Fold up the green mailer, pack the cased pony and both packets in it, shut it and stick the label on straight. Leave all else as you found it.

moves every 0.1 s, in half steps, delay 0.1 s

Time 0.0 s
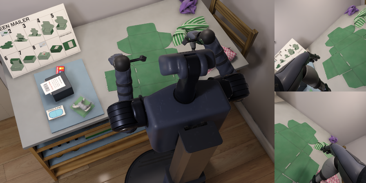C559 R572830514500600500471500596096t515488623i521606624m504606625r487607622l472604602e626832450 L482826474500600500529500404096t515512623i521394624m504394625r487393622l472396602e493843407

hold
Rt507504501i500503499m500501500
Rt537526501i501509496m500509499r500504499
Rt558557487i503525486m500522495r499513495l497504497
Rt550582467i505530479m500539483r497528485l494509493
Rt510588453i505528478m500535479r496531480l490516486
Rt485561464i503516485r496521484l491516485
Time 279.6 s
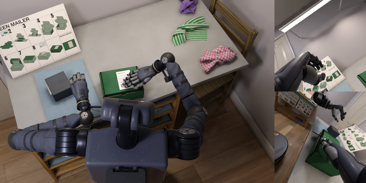C559 R510863473489599496402489481030t556604574i527643597m504653602r482645597l460623585e576840418 L434830461478551584513586451018t515470624i521437625m504437625r487436622l473434610e371830380

R498530499m500499501
R500526497
Rr500498502
Rr500497504
Rm500494507
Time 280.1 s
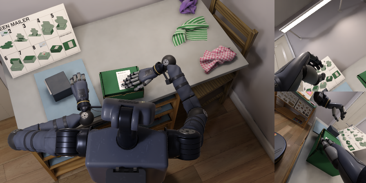C559 R510866473485599497403485481033t556604574i527645595m504658596r482648594l460623585e576841416 L434830461478550584513586451018t515470624i521437625m504437625r487436622l473434610e371830380

R498514499i500497503m500493508r501496505
R501514496r501495506
R502514491i500497504r501495506
R505516488m500491510r501495506
R506514487m501491511r502494506
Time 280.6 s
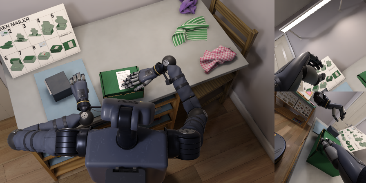C559 R510866472485599497403484482032t556604574i526644596m503657597r481647595l460623585e576842416 L434830461478550584513586451018t515470624i521437625m504437625r487436622l473434610e371830380

R506494489i502497504m502490511
R508470494i502497503m503492510
R523454501501500493500i501499501m504491510r503495505
R545446506501506498500i500501498m503495505r501501499
R573450508499514504500m500503497r499503497
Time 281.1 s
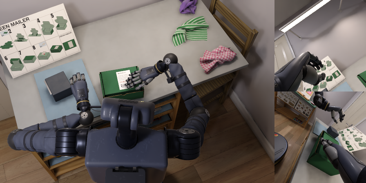C559 R514859471487599497402487483026t556604574i527642599m505647608r484641601l460623585e578840416 L434830461478551583513586451018t515470624i521437625m504437625r487436622l473434610e371830380

R595460511499518507500m499506493
R606466512498520509500i500501499m499506494r499502498
R609468515498522509500
R604470513498520509500
R594474512498518509500
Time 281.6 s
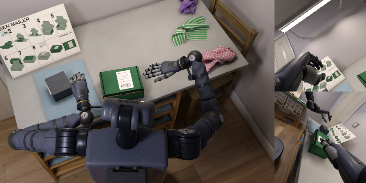C559 R540848474480598499402480501030t556604574i527643597m505654602r482644598l460623585e593837410 L434830461478550584513586451018t515470624i521437625m504437625r487436622l473434610e371830380

R575480510499514507500
R552486506502510504500
R526494503502506501500
R509498502
hold
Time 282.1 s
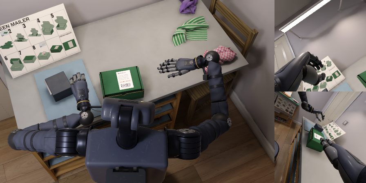C559 R554844476475597502404475510030t556604574i527643597m505654602r482644598l460623585e601834406 L434830461478550584513586451018t515470624i521437625m504437625r487436622l473434610e371830380

R500500500
R497502500
R482506506500496500500
R460510514500490500500
R437518523500484500500
R419524529500482500500
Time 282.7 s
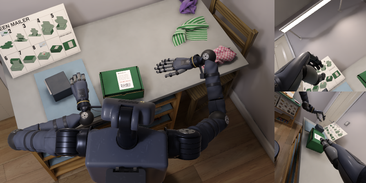C559 R551845478475597500403475507030t556604574i527643597m505654602r482644598l460623585e598834408 L434830461478550584513586451018t515470624i521437625m504437625r487436622l473434610e371830380

R409530532501480498500
R407532535501478498500
R404530535501476498500
R404528532503478500500
R413530521501484498500
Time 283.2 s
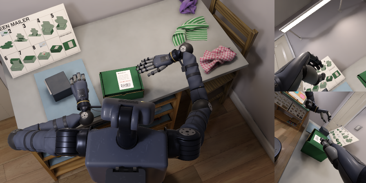C559 R524854487476597495404476486030t556604574i527643597m505654602r482644598l460623585e580832422 L434830461478551583513586451018t515470624i521437625m504437625r487436622l473434610e371830380

R423532509500490500500
R440532497500496497500
R455534492
R475534493
R488534495500500500500
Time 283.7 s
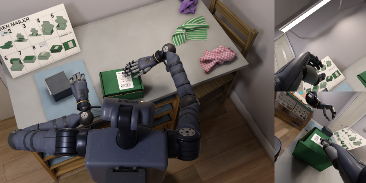C559 R507863488478597493405477479030t556604574i527643597m505654602r482644598l460623585e566831428 L434830461478551584513586451018t515470624i521437625m504437625r487436622l473434610e371830380

R498532499
R500530497m500499501
R501524493m499498502
R500518487r500498502
R501514486m500495505r501498503
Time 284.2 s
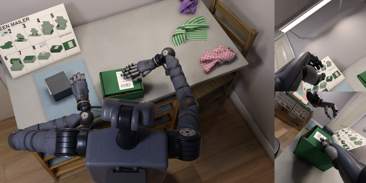C559 R507868488475597493405475480032t556604574i526645595m503657597r481648594l460623585e565834426 L434830461478550584513586451018t515470624i521437625m504437625r487436622l473434610e371830380

R504512483i501497503
R507512482i501497504m502495506r502496506 L500500500
R507512482m504496505
Ri502496504m504495506
Ri502496505m504495507r503496506
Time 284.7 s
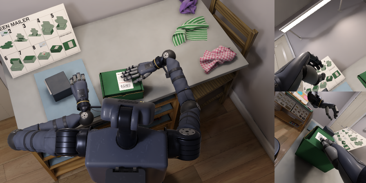C559 R507868484475597493405474481033t556604574i526645594m502657597r481648593l460623585e567837423 L434830461478550584513586451018t515470624i521437625m504437625r487436622l473434610e371830380

Ri502495505m504494507r503495506
R504512495i502495506m504494508
Rm504492509r503494507
R504522495m504492509r503494507
R505530497m504491510r503495505
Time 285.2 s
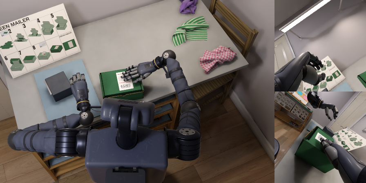C559 R507868484474596494406473481031t556604574i527644597m503655599r482646596l460623585e567837423 L434830461478550584513586451018t515470624i521437625m504437625r487436622l473434610e371830380

R508530491i501496504m504491510r503494506
R507528485r502495505
R508528481m504490511r503493506
R509528479m504489511r503495504
R508526484m504489512
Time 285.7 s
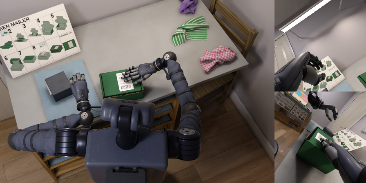C559 R507868483472596494406471481031t556604574i527644596m504656599r482647595l460623585e568839421 L434830461478550584513586451018t515470624i521437625m504437625r487436622l473434610e371830380

Ri501495506m504488513r502494505
Rm505487514r502496503
Rr502495505
R505522494i502494507r502494506
R504510498m506485516r501493507
R506498502m506484516r501493508
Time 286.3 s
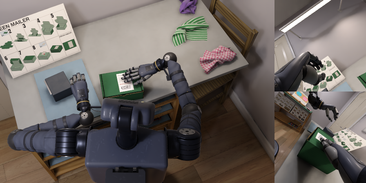C559 R507868482472596493406471481032t556604574i526645595m503656598r483646594l460623585e569839421 L434830461478550584513586451018t515470624i521437625m504437625r487436622l473434610e371830380

R509484505r501494507
R513472506i501496504r500496506
R523458503501500493500i499500500m501488510r499497504
R537446502501504496500i499504496m501494505r499501500
R561448495501510498500i499504495m497504497r499504496
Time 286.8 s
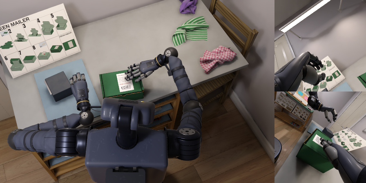C559 R511860483477597493405476481021t556604574i528639602m509640614r484639603l460623585e570836423 L434830461478551583513586451018t515470624i521437625m504437625r487436622l473434610e371830380

R582458492500516503500i499503496m496509493r499505495e567498475
R593468491499518504500m496509491r499504496
R594468492499518504500m498507493
R593468491500518503500m499505494
R594466489500518503500
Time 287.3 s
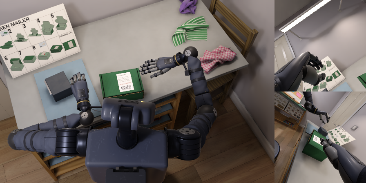C559 R533850481474596497404474495029t556604574i527643597m505652604r482645597l460623585e586835417 L434830461478550584513586451018t515470624i521437625m504437625r487436622l473434610e371830380

R588470487500518503500
R580474488500516503500
R562480491500512503500
R542484496500508503500
R521492499
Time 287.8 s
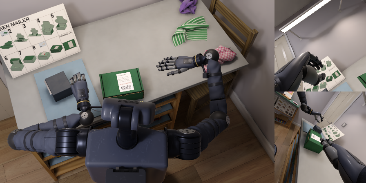C559 R554842478471596502405471509030t556604574i527643597m505653602r482645597l460623585e599834408 L434830461478550584513586451018t515470624i521437625m504437625r487436622l473434610e371830380

R507498501500502500500
hold
hold
hold
hold
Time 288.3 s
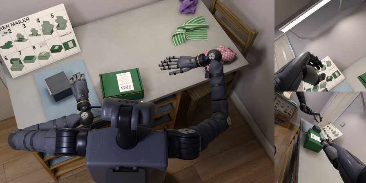C559 R555842478470595503405470510030t556604574i527643597m505653602r482645597l460623585e600833407 L434830461478551584513586451018t515470624i521437625m504437625r487436622l473434610e371830380

hold
hold
hold
hold
hold
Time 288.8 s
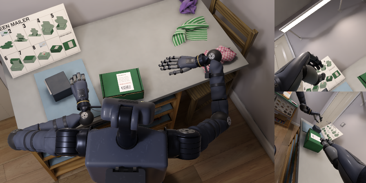C559 R555842478471596503405470510030t556604574i527643597m505653602r482645597l460623585e600833407 L434830461478551584513586451018t515470624i521437625m504437625r487436622l473434610e371830380

done
